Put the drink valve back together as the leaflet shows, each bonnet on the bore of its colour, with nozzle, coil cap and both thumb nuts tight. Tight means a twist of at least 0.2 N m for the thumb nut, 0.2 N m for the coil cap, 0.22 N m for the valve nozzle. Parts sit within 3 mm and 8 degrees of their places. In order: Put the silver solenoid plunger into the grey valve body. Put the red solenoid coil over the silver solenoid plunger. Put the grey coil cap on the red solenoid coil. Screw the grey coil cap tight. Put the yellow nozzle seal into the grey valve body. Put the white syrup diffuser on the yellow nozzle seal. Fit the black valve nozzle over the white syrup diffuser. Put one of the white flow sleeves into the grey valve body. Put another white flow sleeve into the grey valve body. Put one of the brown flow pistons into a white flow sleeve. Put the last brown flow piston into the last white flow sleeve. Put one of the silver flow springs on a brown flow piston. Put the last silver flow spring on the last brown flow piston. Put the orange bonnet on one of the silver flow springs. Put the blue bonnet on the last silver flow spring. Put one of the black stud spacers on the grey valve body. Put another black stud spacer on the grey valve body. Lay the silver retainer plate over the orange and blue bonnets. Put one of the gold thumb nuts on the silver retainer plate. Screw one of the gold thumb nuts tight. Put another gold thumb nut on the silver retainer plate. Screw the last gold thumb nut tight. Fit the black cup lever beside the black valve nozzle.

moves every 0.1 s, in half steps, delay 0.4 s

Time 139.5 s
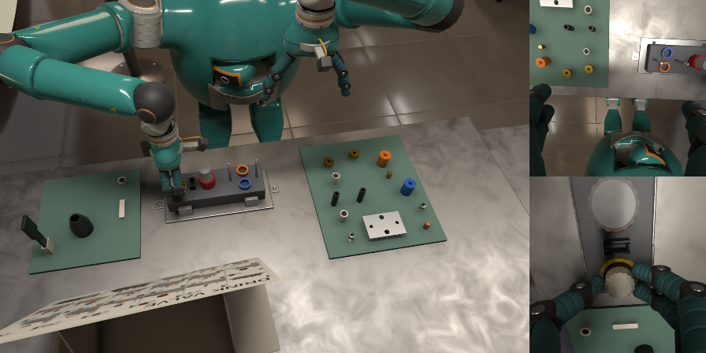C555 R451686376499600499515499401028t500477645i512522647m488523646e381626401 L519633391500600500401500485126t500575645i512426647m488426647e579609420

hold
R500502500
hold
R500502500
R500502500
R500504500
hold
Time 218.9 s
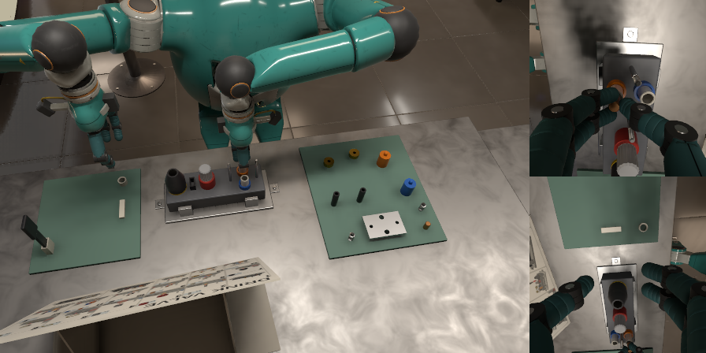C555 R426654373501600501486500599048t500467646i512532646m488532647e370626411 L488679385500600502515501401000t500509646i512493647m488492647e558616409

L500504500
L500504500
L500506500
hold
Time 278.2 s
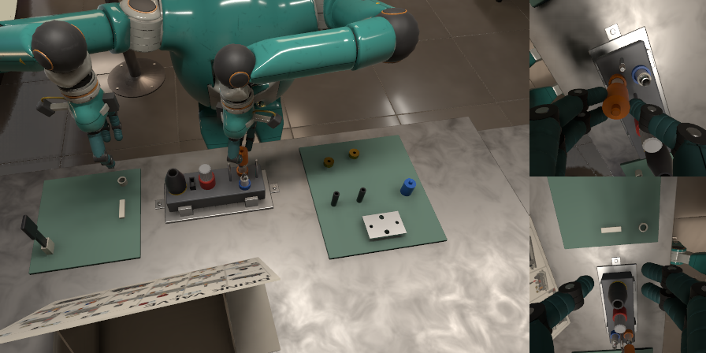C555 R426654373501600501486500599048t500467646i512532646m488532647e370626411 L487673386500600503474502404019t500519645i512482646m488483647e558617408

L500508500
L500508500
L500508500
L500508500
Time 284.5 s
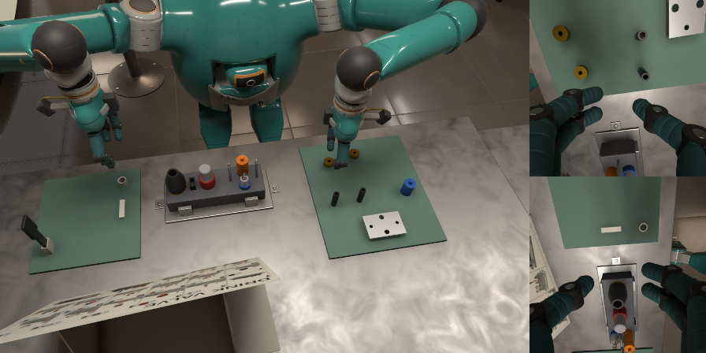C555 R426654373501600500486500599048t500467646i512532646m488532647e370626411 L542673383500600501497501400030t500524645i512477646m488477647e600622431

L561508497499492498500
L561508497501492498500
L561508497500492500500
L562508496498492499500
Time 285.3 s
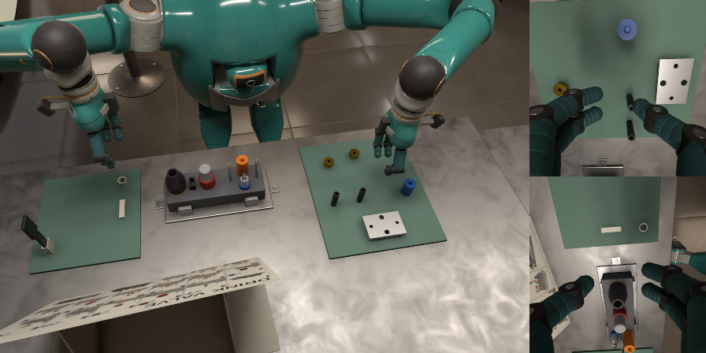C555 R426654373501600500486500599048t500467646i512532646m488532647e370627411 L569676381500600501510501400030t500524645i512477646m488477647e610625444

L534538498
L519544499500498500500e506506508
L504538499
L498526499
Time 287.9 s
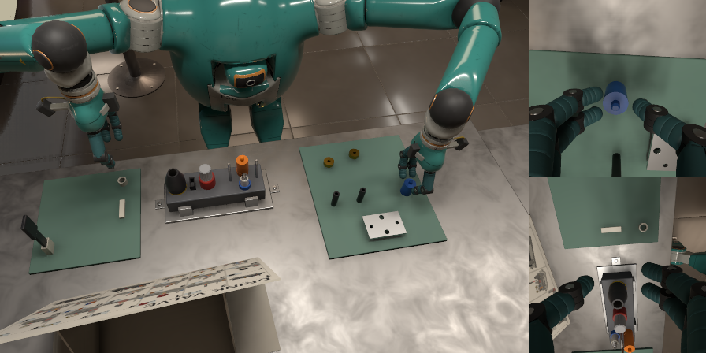C555 R426654373501600500486500599048t500467646i512532646m488532647e370626411 L585694380500600499516499401030t500524645i512477646m488477647e614630449

hold
hold
hold
Lt500496500i500504500m500505500
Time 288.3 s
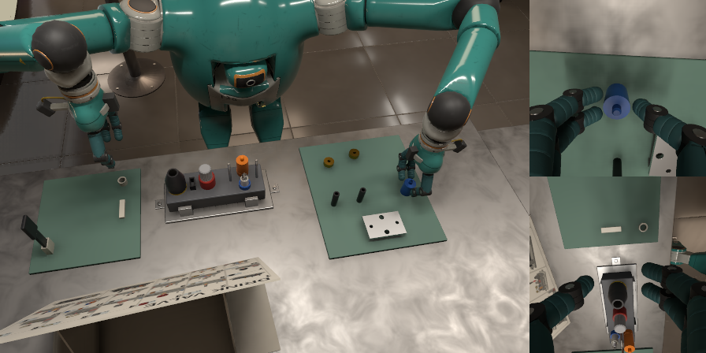C555 R426654373501600501486500599048t500467646i512532646m488532647e370626411 L585696381500600500516500401030t500524645i512477646m488477647e614631449

hold
Lt500496500i500504500m500505500
Lt500496500i500504500m500505500
Lt500496500i500504500m500505500
Lt500499500i500501500m500501500
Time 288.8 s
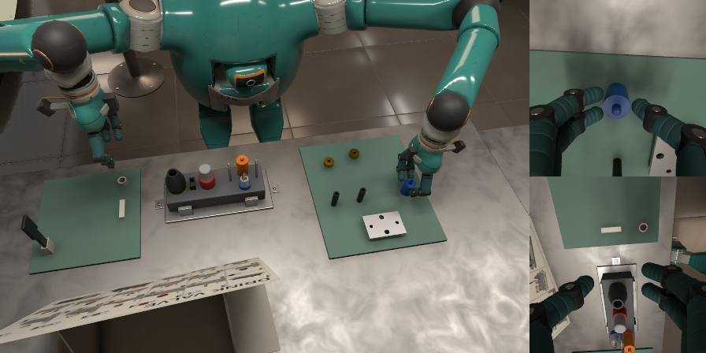C555 R426654373501600501486500599048t500467646i512532646m488532647e370626411 L584696381500600500516500401024t500521645i512480646m488480647e614631449

Lt500497499i500502499m500503499
Lt500495498i500503499m500504498
hold
Lt500494498i500505499m500505499
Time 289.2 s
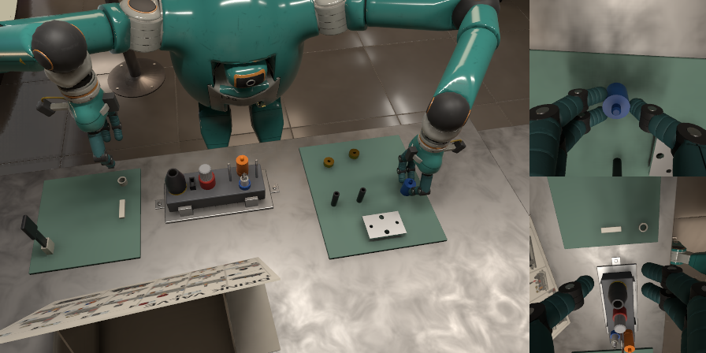C555 R426654373501600500486500599048t500467646i512532646m488532647e370626411 L584696381500600500516500401020t500519646i512482647m488483647e614631449

hold
hold
L500494500
L500488500
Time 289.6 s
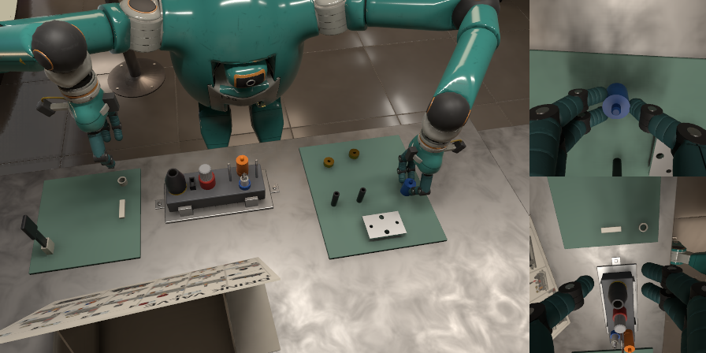C555 R426654373501600501486500599048t500467646i512532646m488532647e370626411 L584696381500600500516500401019t500519645i512482647m488483647e614631449

L501478498
L500466500
L500452500
L500444500
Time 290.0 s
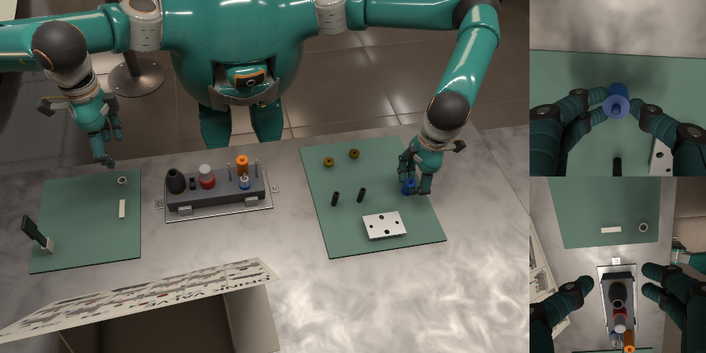C555 R426654373501600501486500599048t500467646i512532646m488532647e370626411 L584695381500600499516499401019t500519645i512482647m488484647e614631449

L500440500
L496442501
L479452500
L463464497e486482483
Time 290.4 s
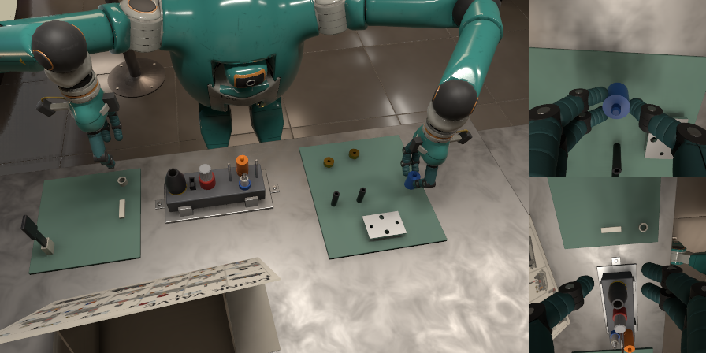C555 R426654373501600501486500599048t500467646i512532646m488532647e370626411 L584687380500600499516499401019t500519645i512482647m488484647e614629450

L449476495e484482478
L443486495
L440492497
L440492499
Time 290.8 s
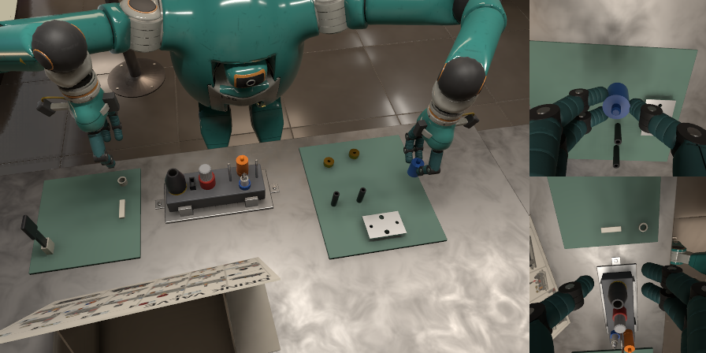C555 R426654373501600501486500599048t500467646i512532646m488532647e370626411 L580675381500600499516499401019t500519645i512482647m488484647e612625448

L440490499
L440490497
L440490497
L440492497
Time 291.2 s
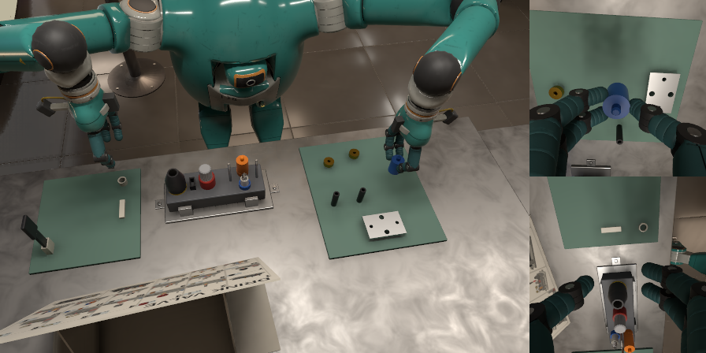C555 R426654373501600501486500599048t500467646i512532646m488532647e370626411 L568672380500600500516500401019t500519645i512482647m488484647e608623442

L440492497
L440490497e469486470
L440490497e467484471
L441492495
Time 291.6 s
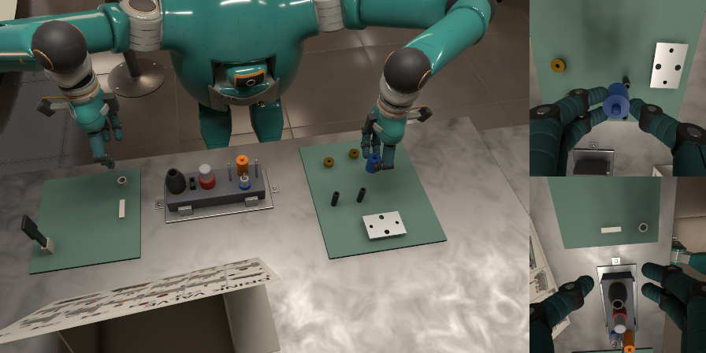C555 R426654373501600501486500599048t500467646i512532646m488532647e370626411 L554670379500600500516499401019t500519645i512482647m488484647e603622435

L440492497502502501500
L440490497
L442492497
L442490497
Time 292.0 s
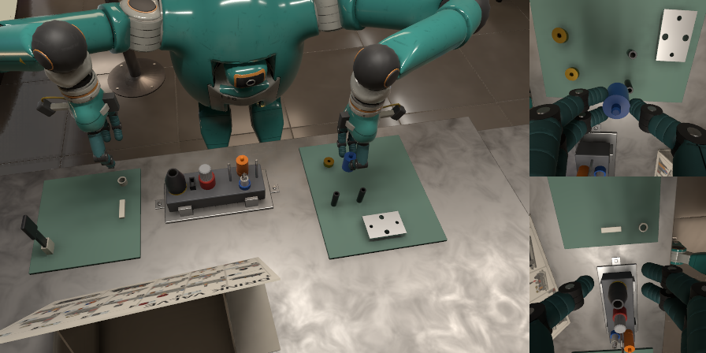C555 R426654373501600501486500599048t500467646i512532646m488532647e370626411 L543669379500600500516500401019t500519645i512482647m488484647e598619430

L440490497
L440492497
L440492499
L440492499
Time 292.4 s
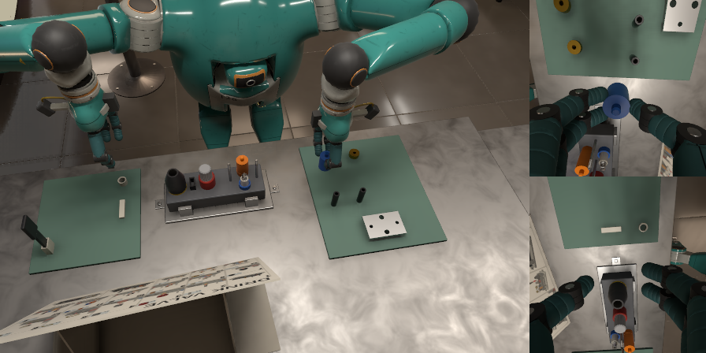C555 R426654373501600500486500599048t500467646i512532646m488532647e370626411 L529666378500600500515500401019t500519645i512482647m488484647e588617422

L440492499e453486482
L440494497
L440496497
L440498497
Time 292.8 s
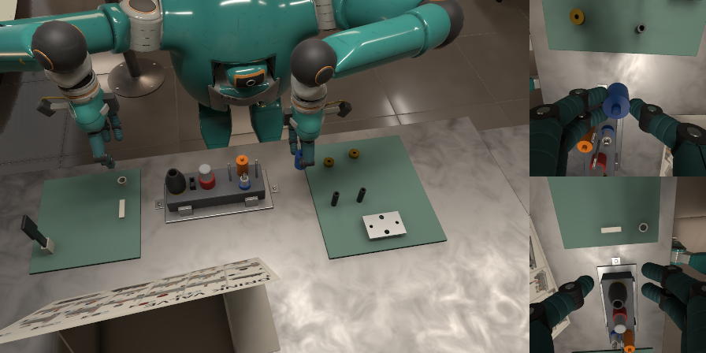C555 R426654373501600501486500599048t500467646i512532646m488532647e370626411 L517665377500600500515500401019t500519645i512482647m488484647e580616418

L440498497
L440500497
L444510498
L452522498
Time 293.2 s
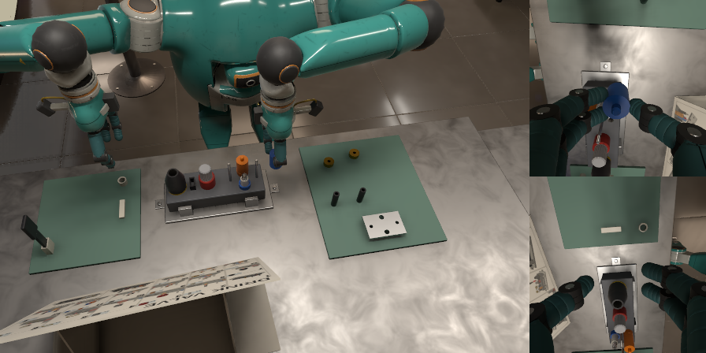C555 R426654373501600501486500599048t500467646i512532646m488532647e370627411 L504664377500600501515501401019t500519645i512482647m488484647e570614414

L473530498
L492532498
L500526500
L499516502
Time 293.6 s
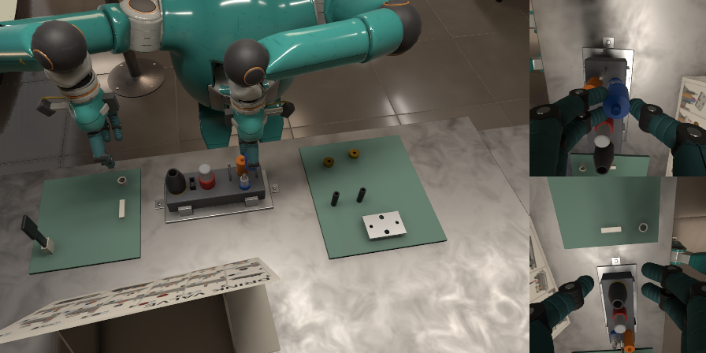C555 R426654373501600500486500599048t500467646i512532646m488532647e370627411 L490666376500600501515500401019t500519645i512482647m488484647e557615409

L500508500
hold
hold
hold
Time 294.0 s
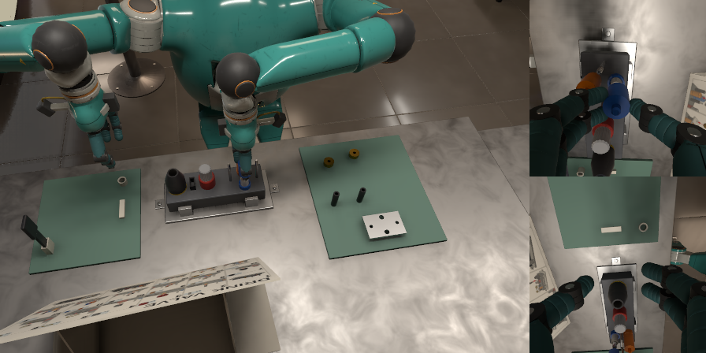C555 R426654373501600501486500599048t500467646i512532646m488532647e370627411 L489671376500600500515500401019t500519645i512482647m488484647e556617408

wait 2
L500502500502500501500
L498506501503500503500
L498506501503500503500
L498506499
L498506499502500501500
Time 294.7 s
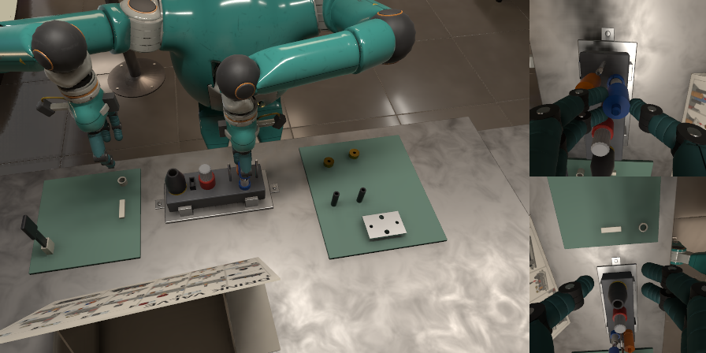C555 R426654373501600501486500599048t500467646i512532646m488532647e370627411 L489671376500600500515500401019t500519645i512482647m488484647e557617408

L500508500
L500508500
L500508500
L500508500
